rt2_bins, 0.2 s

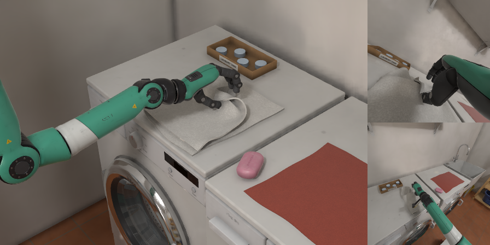R 736 -27 54, 63 -11 -77, 76 -14 64, 46, tips 21 25 153, 30 91 154, 6 91 155. Camera -152 -1028 962, 48 64 -60, 79 -62 -4

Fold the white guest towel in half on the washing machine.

0 128 128 129 128 128 128 162 128 130 128 128 128 128 128 127 128
